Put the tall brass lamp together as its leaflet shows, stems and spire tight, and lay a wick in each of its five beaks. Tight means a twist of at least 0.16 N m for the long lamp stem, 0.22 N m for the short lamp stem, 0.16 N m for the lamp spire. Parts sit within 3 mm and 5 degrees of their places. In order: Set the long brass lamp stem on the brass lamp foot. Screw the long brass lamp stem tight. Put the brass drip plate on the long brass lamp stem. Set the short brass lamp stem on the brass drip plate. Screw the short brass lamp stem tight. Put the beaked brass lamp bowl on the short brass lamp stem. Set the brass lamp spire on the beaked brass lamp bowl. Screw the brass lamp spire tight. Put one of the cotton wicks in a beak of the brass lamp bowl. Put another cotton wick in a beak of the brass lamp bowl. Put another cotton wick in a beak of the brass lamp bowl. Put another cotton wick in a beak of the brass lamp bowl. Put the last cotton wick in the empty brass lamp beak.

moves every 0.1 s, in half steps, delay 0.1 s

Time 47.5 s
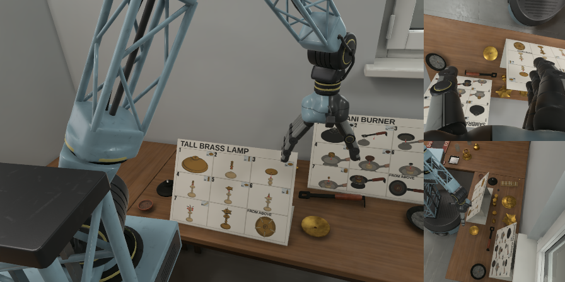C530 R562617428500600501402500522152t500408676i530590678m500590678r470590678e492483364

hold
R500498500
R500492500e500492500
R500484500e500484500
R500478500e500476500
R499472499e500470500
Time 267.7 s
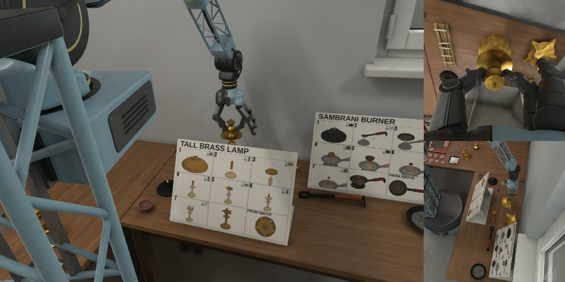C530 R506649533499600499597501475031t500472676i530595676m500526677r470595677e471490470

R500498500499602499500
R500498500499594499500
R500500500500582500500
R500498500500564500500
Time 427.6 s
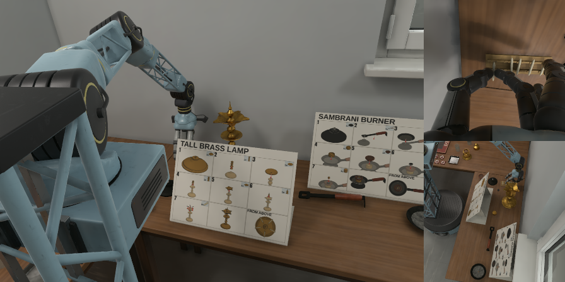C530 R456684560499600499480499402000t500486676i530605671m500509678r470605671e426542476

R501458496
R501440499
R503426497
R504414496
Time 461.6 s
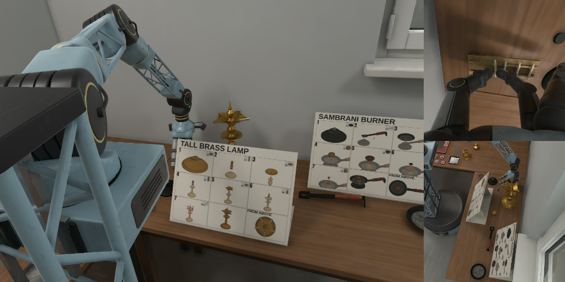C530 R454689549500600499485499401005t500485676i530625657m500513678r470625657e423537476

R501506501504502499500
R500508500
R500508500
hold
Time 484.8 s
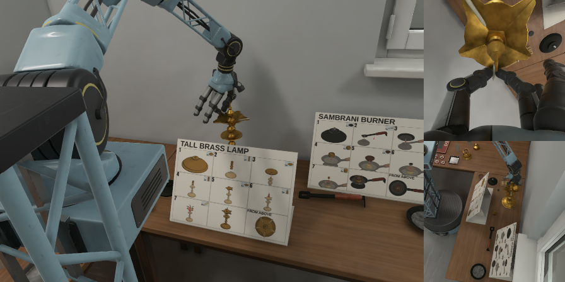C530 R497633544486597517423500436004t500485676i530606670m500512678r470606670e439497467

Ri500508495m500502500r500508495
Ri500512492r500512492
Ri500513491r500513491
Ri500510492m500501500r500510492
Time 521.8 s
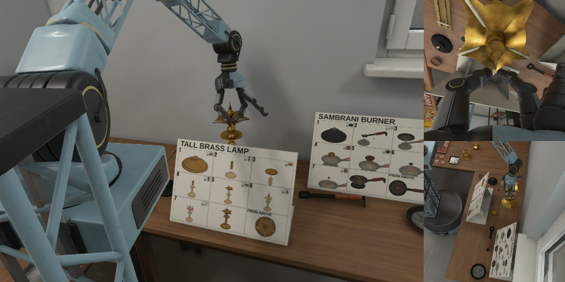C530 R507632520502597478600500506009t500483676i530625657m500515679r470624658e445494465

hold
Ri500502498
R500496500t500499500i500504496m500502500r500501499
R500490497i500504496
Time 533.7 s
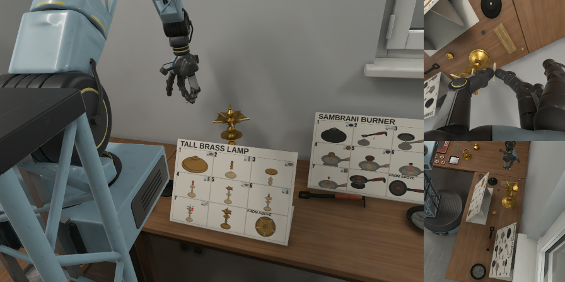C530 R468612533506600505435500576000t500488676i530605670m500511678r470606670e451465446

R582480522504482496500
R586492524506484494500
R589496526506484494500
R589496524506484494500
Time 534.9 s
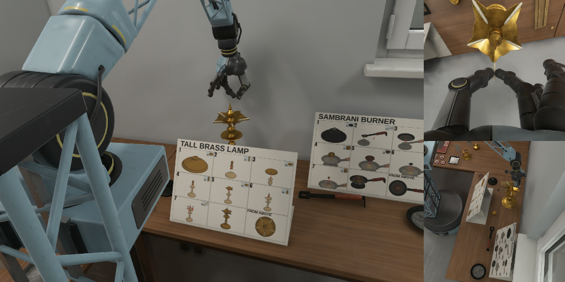C530 R513620545511598518416500554000t500488676i530606670m500511678r470606670e478477447

R499550499501500499500i500499501
R497532497
R500518497t500503499i500501499m500496499r500502499
R499508499i500503498r500503498
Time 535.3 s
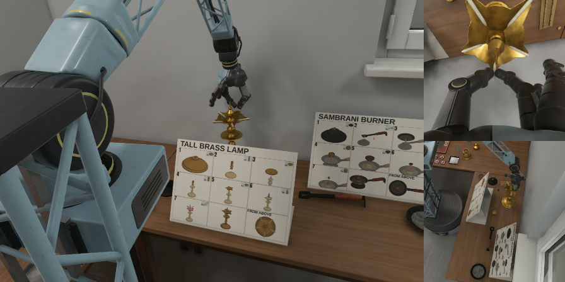C530 R513629545512597519416500554000t500488676i530606671m500511678r470606670e479483451

Rr500503498
Ri500503498r500503499
hold
hold
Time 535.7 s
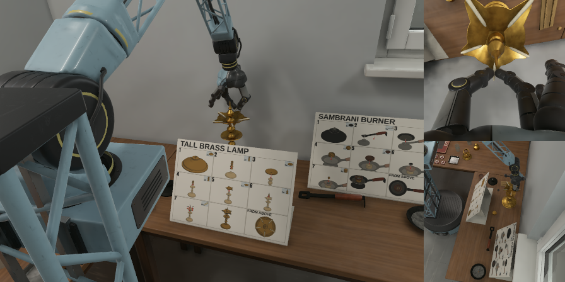C530 R513630545512597519416500554000t500488676i530609668m500511678r470610668e479483451

hold
R500502500r500501499
R500504500
R500506500
R500506500r500499500
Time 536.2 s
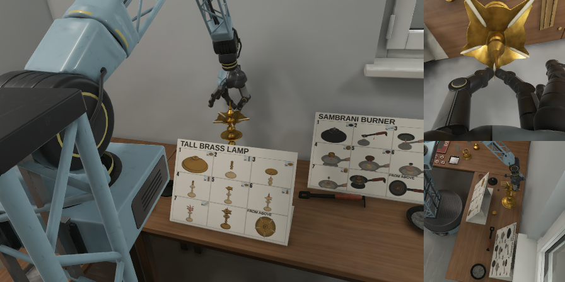C530 R513630545512597519416500554000t500488676i530610668m500511678r470611668e479484451

R500506500
R499506501
R499504501
hold
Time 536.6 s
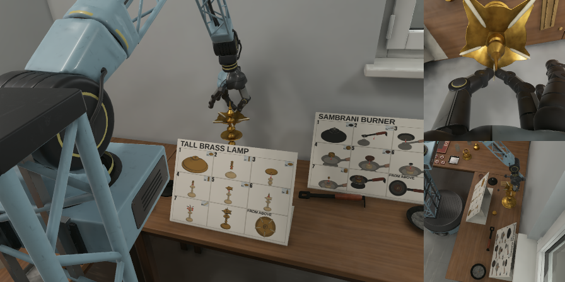C530 R513632545512597519416500554000t500488676i530610668m500511678r470610668e479485452

R500500500
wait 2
Rt500501499m500498499
Rt500499500m500499500
Rm500501500
hold
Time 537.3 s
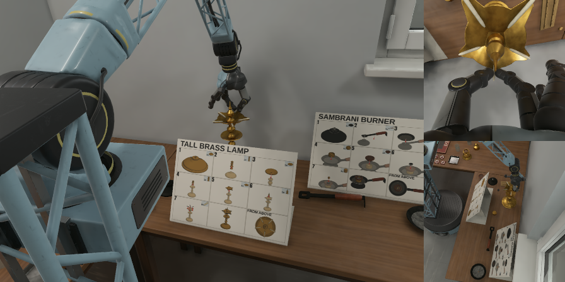C530 R513632545512597519416500554001t500487676i530610668m500511678r470610668e479485452

Rt500499500m500502500
Rt500498500
Rt500497500m500503500
Rt500497500i500507496r500507496
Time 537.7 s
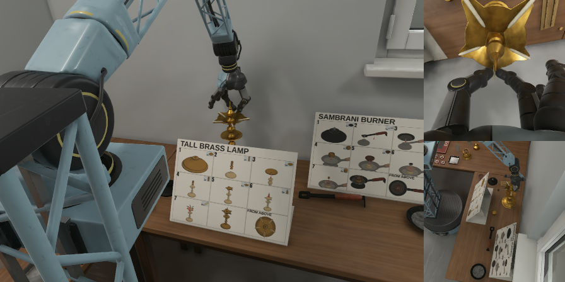C530 R513632545512597519416500554004t500486676i530610668m500513678r470610668e479485452

Ri500510493r500511493
Ri500510492r500510492
Ri500507494r500506494
Ri500505496r500505496
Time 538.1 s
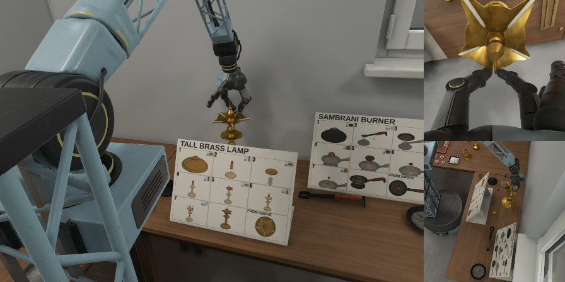C530 R513632545512597519416500554009t500483676i530619662m500515678r470619662e479485452

Ri500503497
Rr500503497
Ri500501499r500505496
hold
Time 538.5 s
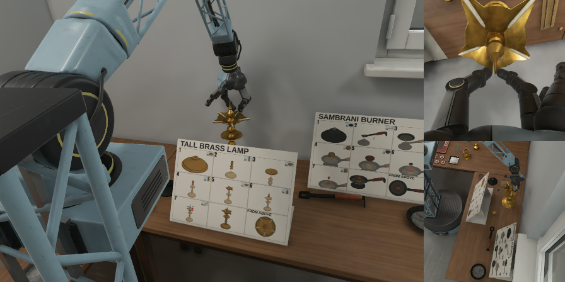C530 R513632545512597519416500554009t500483676i530623658m500515678r470621661e479485452

Rr500505496
R500498500r500504496
R500494500r500502498
R500486500
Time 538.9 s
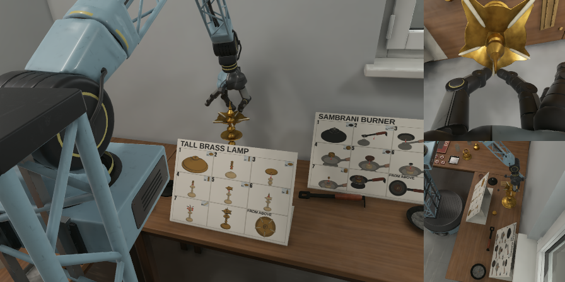C530 R513632545512597519416500554009t500483676i530625657m500515678r470624658e479485452

R501480499
R503474500
R501470501
R501468501
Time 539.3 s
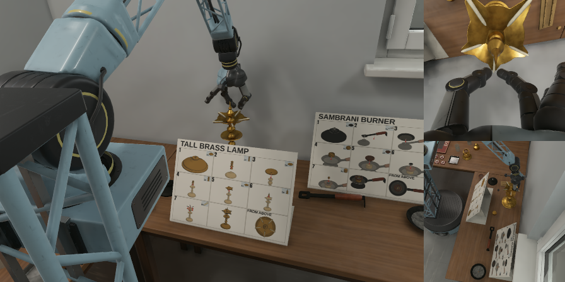C530 R513628545512597519416500554009t500483676i530624657m500515678r470625657e479482450

R501470501
R501476501
R500484500
R500492500
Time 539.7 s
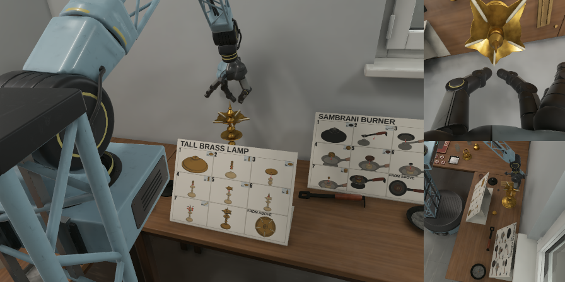C530 R513622545512597519416500554009t500483676i530624657m500515678r470625657e478479448

R500496500
hold
hold
R500494500t500499500
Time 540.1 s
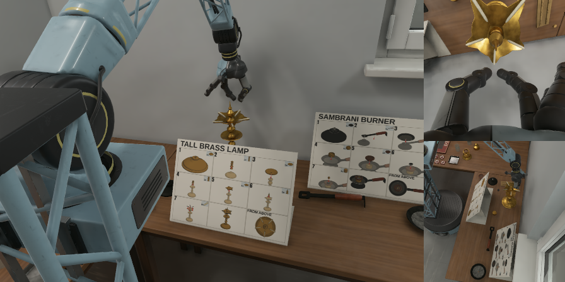C530 R513621545512597519416500554009t500483676i530624657m500515678r470625657e478478448

R499486499t500495500m500504500
R500474497499500501500t500492500m500508500
R499462496497500503500t500490500m500510500
R499448496497500503500t500489500m500511500
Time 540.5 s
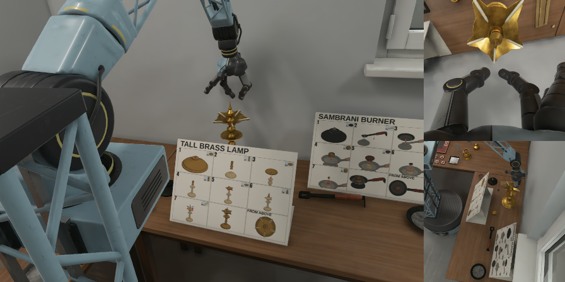C530 R513617545512598518416500554020t500477676i530624657m500521678r470625657e478477447

R494440492496500501500t500488500m500511500
R489440480494502503500t500488500m500512500
R481446468494502503500t500488500m500512500e483458472
R473458451494500503500t500488500m500512500
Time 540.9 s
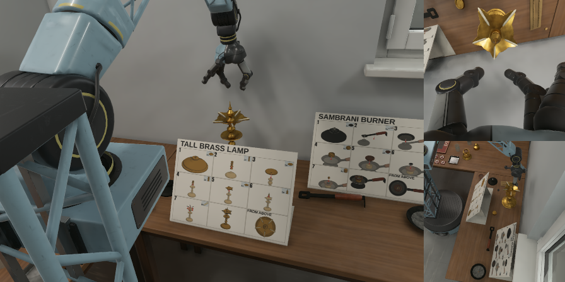C530 R511605542510598515416500554047t500464676i530624657m500534679r470625657e477470442

R464470439493500504500t500488499m500511499
R460478432493500504500t500488499m500511499
R461480431493500504500t500488500m500511500
R461480431t500488500m500511500
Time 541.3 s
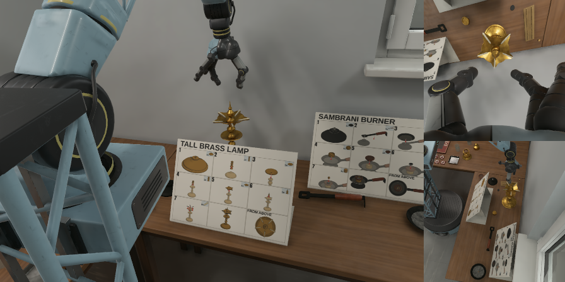C530 R504599529508599512416500554075t500450676i530624657m500548678r470625657e473460435

R461480434494500503500t500489500m500510500
R463482438493500504500t500492500m500507500
R466484444
R473488453496500504500
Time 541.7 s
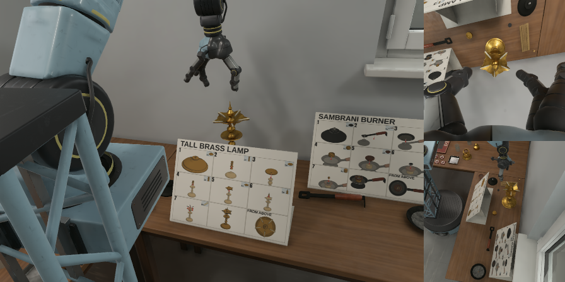C530 R496595515506599509416500554097t500439676i530624657m500559678r470625657e470451426

R477488463496500504500
R486492477
R493498487
R496500493
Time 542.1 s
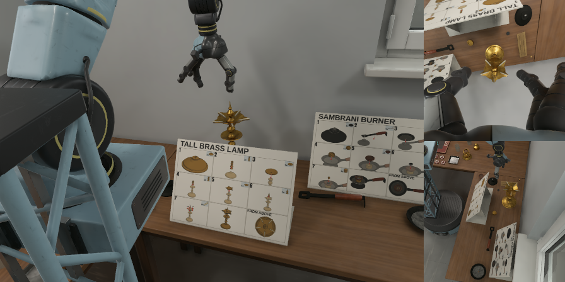C530 R492593508504600507416500554099t500438676i530624657m500560678r470625657e468446421

hold
hold
hold
hold
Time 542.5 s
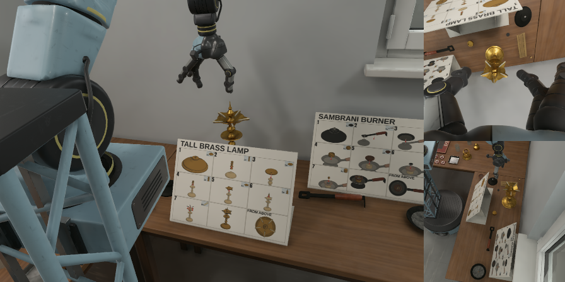C530 R492593508504600507416500554099t500438676i530624657m500560678r470625657e467446420

hold
hold
hold
hold
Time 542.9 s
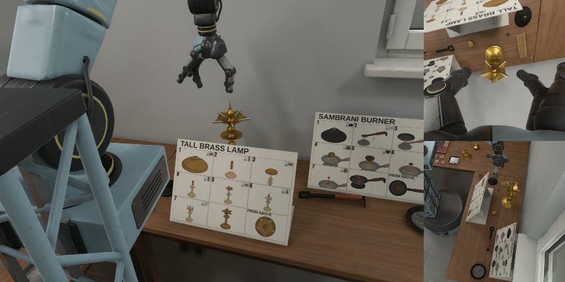C530 R492593508504600507416500554099t500438676i530624657m500560678r470625657e467446420

done
